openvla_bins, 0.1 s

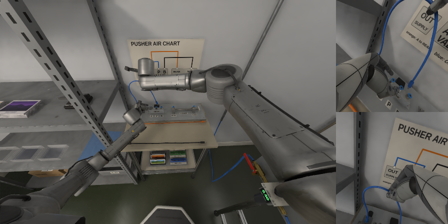R -181 -204 743, -34 48 81, 5 -85 52, 0, tips 17 43 135, 18 56 136, 7 49 67, -11 46 60. L -146 -43 851, 67 -7 74, 71 36 -60, 23, tips 14 -24 134, 17 -78 135, 6 -47 80, -11 -44 71. Base. Head 3 44. Camera 671, 0 -72 -70

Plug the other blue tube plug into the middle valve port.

129 128 128 129 125 131 0 128 128 128 128 128 128 128 128 128 128 128 128 128 128 128 128 128 128 56 128 128 128 128 128 128 128 128 128 128 128 128 128 128 128 128 128
